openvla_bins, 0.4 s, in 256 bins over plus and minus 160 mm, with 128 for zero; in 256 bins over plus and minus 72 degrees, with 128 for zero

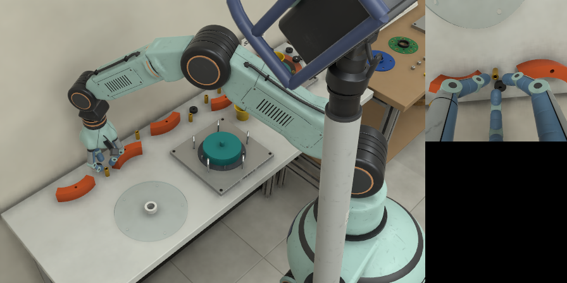R -295 55 1379, 0 69 72, -99 8 -8, 22, tips 0 -19 147, 17 10 147, -16 9 147. Base. Camera 1932, 1 -69 -72

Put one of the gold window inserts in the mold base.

128 133 135 128 128 128 39 128 128 128 128 128 128 128 128 128 128 128 128
